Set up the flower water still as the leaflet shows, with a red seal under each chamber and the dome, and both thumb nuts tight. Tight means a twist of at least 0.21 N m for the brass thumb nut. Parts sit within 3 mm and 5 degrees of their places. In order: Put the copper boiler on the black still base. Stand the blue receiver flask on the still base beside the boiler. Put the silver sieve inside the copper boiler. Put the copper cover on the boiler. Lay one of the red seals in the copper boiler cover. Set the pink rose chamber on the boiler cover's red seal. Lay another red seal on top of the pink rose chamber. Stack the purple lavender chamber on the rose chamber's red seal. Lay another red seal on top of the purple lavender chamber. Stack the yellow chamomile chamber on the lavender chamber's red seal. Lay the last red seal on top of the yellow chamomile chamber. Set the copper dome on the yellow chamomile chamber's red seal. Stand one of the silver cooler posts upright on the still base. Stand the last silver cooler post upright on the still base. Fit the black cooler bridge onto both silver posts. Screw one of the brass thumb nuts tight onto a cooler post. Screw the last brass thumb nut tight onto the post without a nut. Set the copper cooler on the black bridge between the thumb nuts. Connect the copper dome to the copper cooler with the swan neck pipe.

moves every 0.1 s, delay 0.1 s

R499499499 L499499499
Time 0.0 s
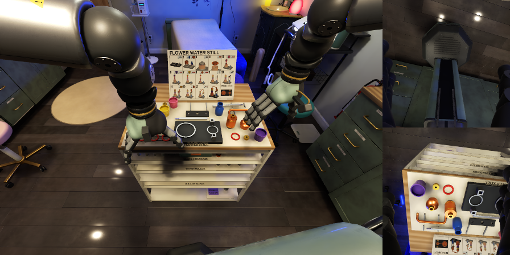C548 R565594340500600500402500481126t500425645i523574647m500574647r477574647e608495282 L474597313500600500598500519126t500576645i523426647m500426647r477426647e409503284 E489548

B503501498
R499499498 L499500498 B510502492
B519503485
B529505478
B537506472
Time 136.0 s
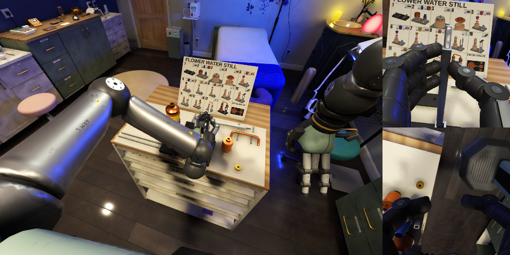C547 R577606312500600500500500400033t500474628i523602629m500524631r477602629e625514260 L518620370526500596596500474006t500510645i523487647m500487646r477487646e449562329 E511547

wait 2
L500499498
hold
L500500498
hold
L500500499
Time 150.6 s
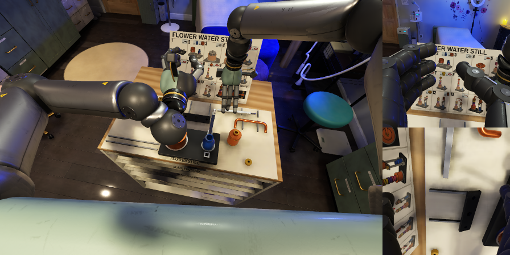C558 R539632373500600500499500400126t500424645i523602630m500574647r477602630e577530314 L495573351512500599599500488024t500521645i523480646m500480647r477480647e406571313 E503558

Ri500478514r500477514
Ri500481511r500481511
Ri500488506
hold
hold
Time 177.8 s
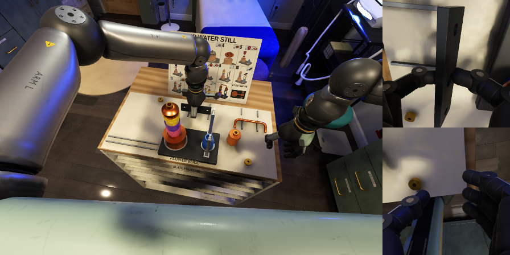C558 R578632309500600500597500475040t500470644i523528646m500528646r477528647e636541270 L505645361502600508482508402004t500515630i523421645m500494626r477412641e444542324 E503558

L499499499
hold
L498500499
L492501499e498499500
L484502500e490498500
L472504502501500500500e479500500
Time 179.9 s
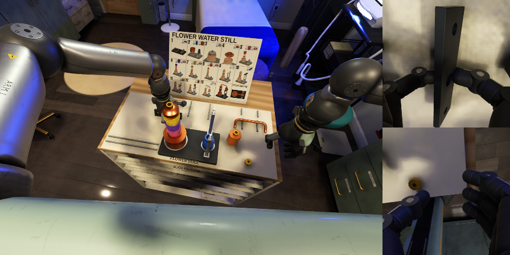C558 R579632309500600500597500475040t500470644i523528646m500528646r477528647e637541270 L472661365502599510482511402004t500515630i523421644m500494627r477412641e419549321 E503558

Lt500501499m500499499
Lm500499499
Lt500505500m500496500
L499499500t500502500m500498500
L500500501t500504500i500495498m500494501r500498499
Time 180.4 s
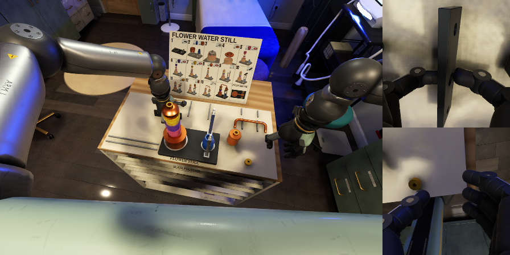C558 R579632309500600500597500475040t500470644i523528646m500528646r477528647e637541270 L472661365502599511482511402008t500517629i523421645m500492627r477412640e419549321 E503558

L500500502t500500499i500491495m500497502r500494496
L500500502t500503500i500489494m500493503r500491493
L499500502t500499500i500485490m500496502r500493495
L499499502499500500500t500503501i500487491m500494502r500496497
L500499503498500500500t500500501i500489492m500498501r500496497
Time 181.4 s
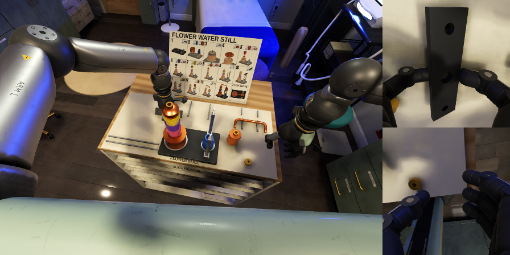C558 R579632309500600500597500475040t500470644i523528646m500528646r477528647e637541270 L472661369500600503482503402026t500523629i523398630m500479631r477400632e425550322 E503558

Lt500510500m500488499
L499499499499500500500t500505500m500490499
Lt500501500m500498500
Lt500499500m500502500r500496496
hold
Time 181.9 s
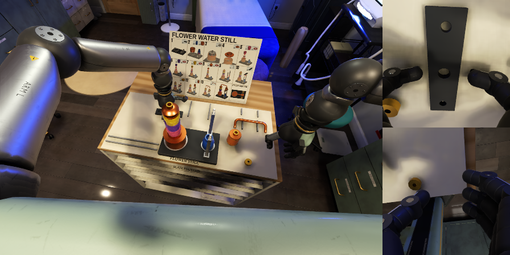C558 R579632309500600500597500475040t500470644i523528646m500528646r477528647e637541270 L472662369500600500482500402050t500534629i523398629m500466630r477400632e428551323 E503558

hold
L499500500500498500500
L499500501500497500500t500496500m500501500r500497497
L499500501500498500500t500492500m500505500
hold
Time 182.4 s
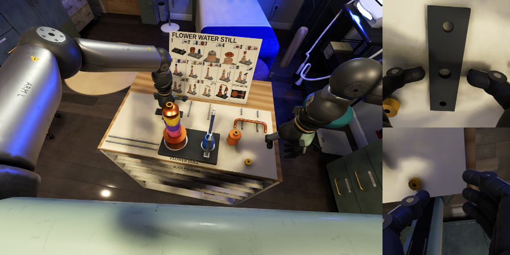C558 R579632309500600500597500475040t500470644i523528646m500528646r477528647e637541270 L472662370500600500484500401046t500532629i523398629m500469630r477400632e428551323 E503558

Lm500505500r500497497
Lm500505500
Lt500503500m500504500
Lm500504500
Lt500500499i500501501m500503499r500497497
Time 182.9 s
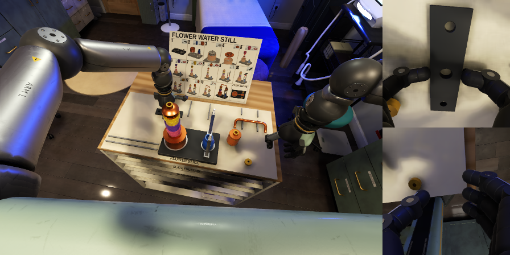C558 R579632309500600500597500475040t500470644i523528646m500528646r477528647e637541270 L472662370500600500484500401034t500527629i523398629m500476630r477401632e428551323 E503558

Lt500495498i500505504m500509496r500499499
Lt500490496i500506505m500514493r500502502
Lt500492497i500506505m500512495r500505504
L499501498t500493498i500506505m500509497r500505504
L499502498500499500500i500506505
Li500507505
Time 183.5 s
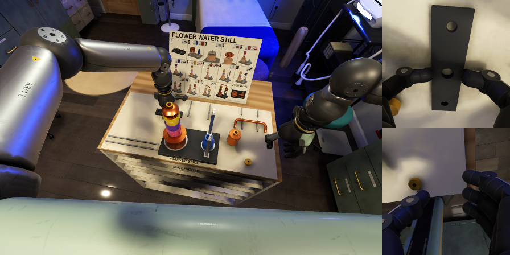C558 R579632309500600500597500475040t500470644i523528646m500528646r477528647e637541270 L472662370500600500484500401030t500526628i523403634m500478629r477404635e428551323 E503558

Lt500495499i500505504m500506499r500503502
Lt500497499i500502501m500504499r500501501
Li500501500r500499499
Li500498499
hold
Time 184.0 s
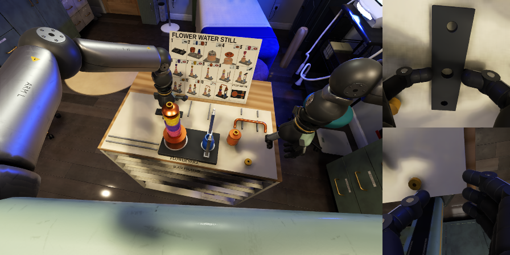C558 R579632309500600500597500475040t500470644i523528646m500528646r477528647e637541270 L472662370500600501485501401030t500526628i523406636m500478630r477405636e428551323 E503558

hold
Li500497498r500497498
hold
L499501499
L499496499
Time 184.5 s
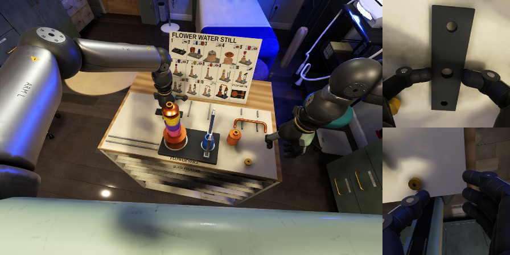C558 R579632309500600500597500475040t500470644i523528646m500528646r477528647e637541270 L472662370500600501485501401030t500526628i523404635m500478629r477404635e428551323 E503558

L499489499
L499483499t500496499m500505499e500488501
L499481500m500506498r500499499
L499486500t500495499i500501501m500507498r500500499
Lt500494498i500502501m500509497r500501500
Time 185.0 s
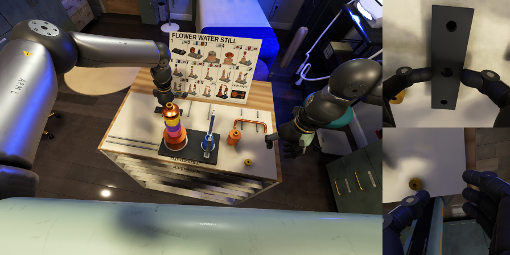C558 R579633308500600500597500475040t500470644i523528646m500528646r477528647e637541270 L472656370500600500485500401030t500525628i523403634m500478630r477404635e427547323 E503558

Li500502502
Lt500493497i500502502m500511495r500499499
L500498499500501500500t500492497i500505503m500512495
L504494499500504500500i500503502m500513494r500497498
L510489500500509501500
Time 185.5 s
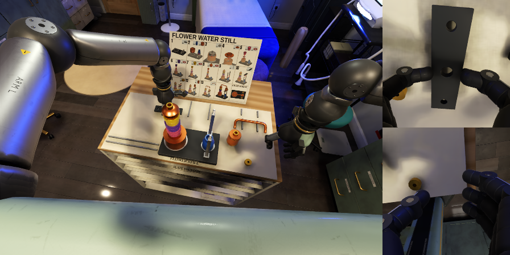C558 R579633308500600500597500475040t500470644i523528646m500528646r477528647e637541270 L473655370500600500484500401029t500525629i523408638m500478631r477410639e428546323 E503558

L518480503501516501500t500491496m500514493r500498499
L525471503500522501500t500490495i500497498m500515492
L528465499500526502500t500489495i500498498m500516492r500502501
L529463493500527502500e527472497
L527461485499527501500t500488494i500499499m500518491r500503502e520468494
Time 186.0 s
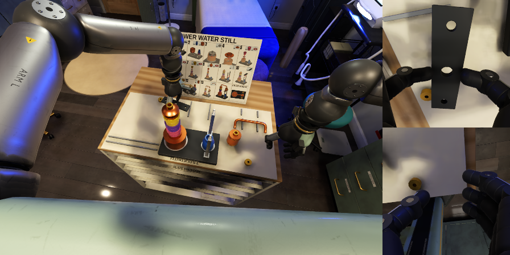C558 R579633308500600500597500475040t500470644i523528646m500528646r477528647e636541269 L485641371497600501449499414029t500525629i523411640m500478631r477409638e439535322 E503558

L526460477499527501500i500498499r500505503
L525460469499528502500i500498498r500506504
L525461463499528502500
L524463458499527502500
L523466456498526502500e511470487
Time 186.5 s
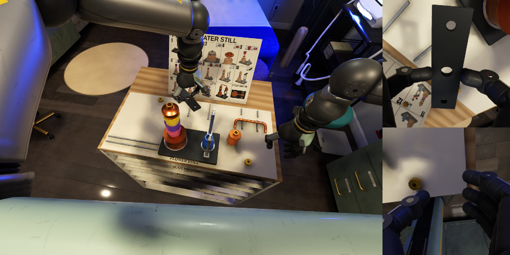C558 R579632309500600500597500475040t500470644i523528646m500528646r477528647e636541270 L499620356495600501413496451029t500525629i523415642m500478631r477415642e445517317 E503558

L525469453498526501500e514472486
L526473451498526501500
L525477451498526502500
L523482456498524502500
L518492464498520501500
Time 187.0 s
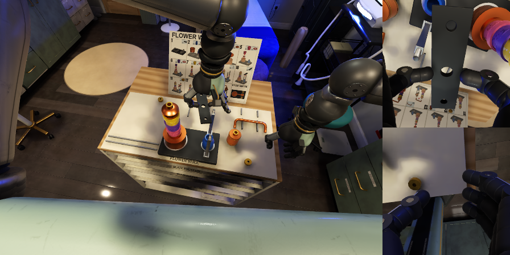C558 R579632309500600500597500475040t500470644i523528646m500528646r477528647e636541270 L512607334493600502400493494029t500525629i523416643m500478631r477415643e450506311 E503558

L512502474498515501500
L505509486499509501500
L501512495499504500500e507504501
L499508498
hold
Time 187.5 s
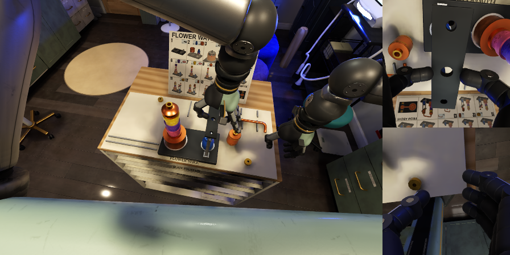C558 R578632309500600500597500475040t500470644i523528646m500528646r477528647e636541270 L518609322491600502402491519029t500525629i523416643m500478631r477416643e457505309 E503558

hold
L499499499
hold
L497499500
L496499501
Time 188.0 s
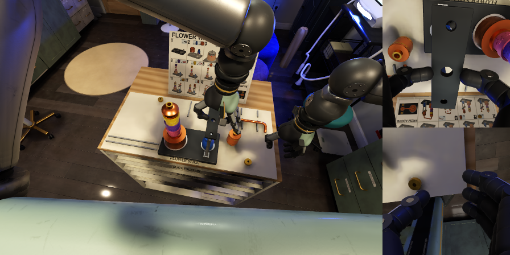C558 R578632309500600500597500475040t500470644i523528646m500528646r477528647e636541270 L518609322491600501402491518029t500525629i523416643m500478631r477416643e456505310 E503558

L497501501
L498502500
L499503499
L499499499
hold
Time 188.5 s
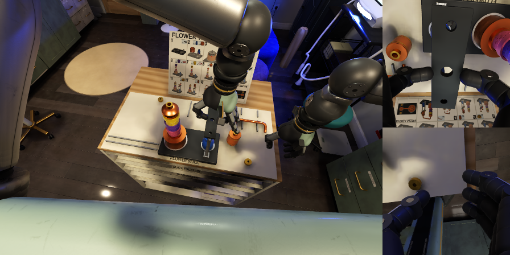C558 R578632309500600500597500475040t500470644i523528646m500528646r477528647e636541270 L517610323491600501402491518029t500525629i523416643m500478631r477416643e456505310 E503558

hold
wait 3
L499499498
hold
L499500498
L499500497
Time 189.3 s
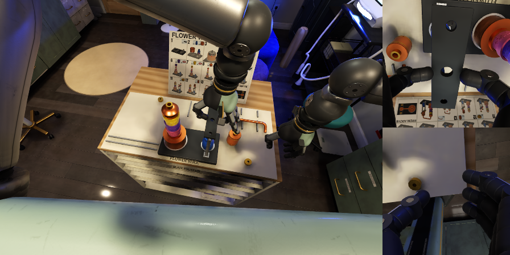C558 R578632309500600500597500475040t500470644i523528646m500528646r477528647e636541270 L517609323491600501402491518029t500525629i523416643m500478631r477416643e456505310 E503558

hold
L500499498
L500500498
L499501499
L498503499
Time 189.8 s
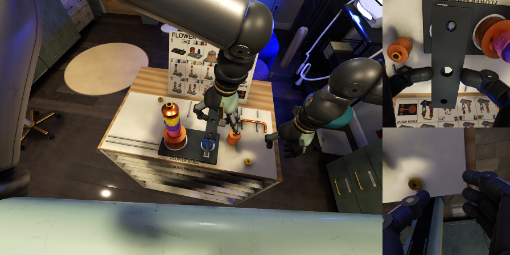C558 R578632309500600500597500475040t500470644i523528646m500528646r477528647e636541270 L518610322491600501402491518029t500525629i523416643m500478631r477416643e456505310 E503558

L498504499
L498504499
L499504499
L499504499
L499505499
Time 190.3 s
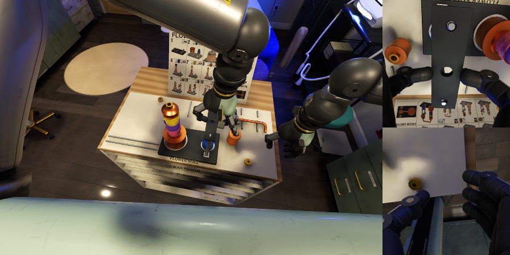C558 R578632309500600500597500475040t500470644i523528646m500528646r477528647e636541270 L517612322491600501402491518029t500525629i523416643m500478631r477416643e457507311 E503558

L499505498
L499505498
L499504499
hold
hold
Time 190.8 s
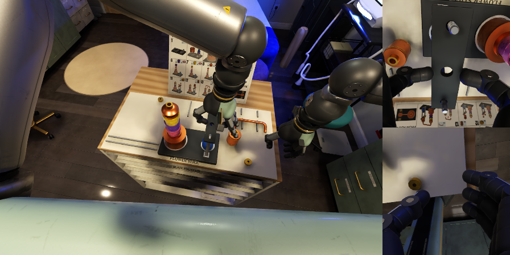C558 R578632309500600500597500475040t500470644i523528646m500528646r477528647e636541270 L518615322491600501402491518029t500525629i523416643m500478631r477416643e457509312 E503558

hold
Lt500493497i500497498m500510496
Lt500499500i500499500m500501500
Lt500501500m500499500
hold
Lt500502500m500498500
Lt500502500i500501501m500498500
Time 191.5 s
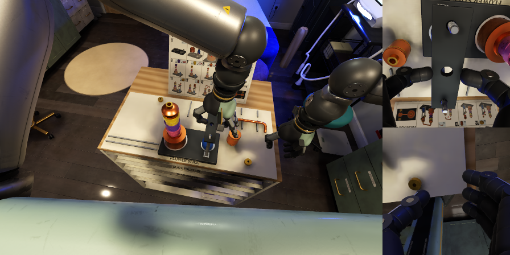C558 R578632309500600500597500475040t500470644i523528646m500528646r477528647e636541270 L518615322491600501402491518030t500525629i523416643m500477631r477416643e457509312 E503558

Lt500505500i500497498m500495500r500497498
Lt500505500i500490493m500494500r500491494
Li500486490r500487491
Li500488491r500487490
Li500492494
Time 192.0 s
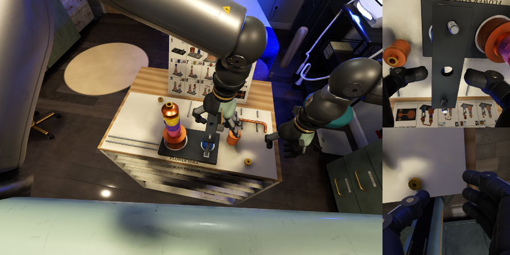C558 R578632309500600500597500475040t500470644i523528646m500528646r477528647e636541270 L518615322491600501402491518041t500530629i523408638m500471631r477406636e457509312 E503558

Li500496497r500496496
R496501499500498500500 Li500495496r500497498
R491506498500494500500e495496509
R485512497500488500500e490494516 L498495499i500496497r500496497
R479517497500482500500 L498488499i500496497r500495496
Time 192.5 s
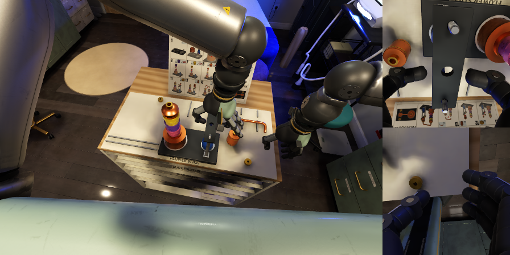C558 R576634308500600500598500481040t500470644i523528646m500528646r477528647e635540272 L517615322491600501402491518043t500531629i523403634m500471631r477402633e457509312 E503558

R476519497500477500500 L498481501501499500500i500496496
R475517497501475500500 L498477506501496499500i500496497
R476515497501476500500 L495480517501490499500i500496497
R477513495500478500500 L490488533501482499500e495500501
R480510495500482500500 L484499544501477499500i500499499e493507506
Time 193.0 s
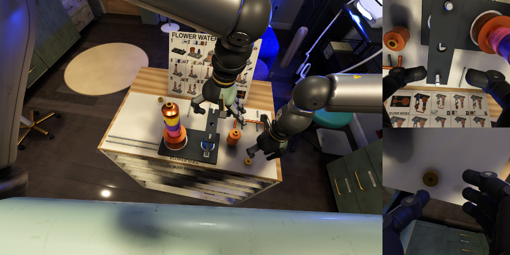C558 R564644307500600500597500524040t500470644i523528646m500528646r477528647e627542285 L516605328492600502401492508043t500531629i523398630m500471631r477397629e454505310 E503558

R485507496500488500500 L478509548502474498500i500499499e489515511
R491504496500494500500 L473517545502473498500e487521513
R496501497 L471522544502473498500e487524514
L470524541502473498500e488525513
L468526538502473498500
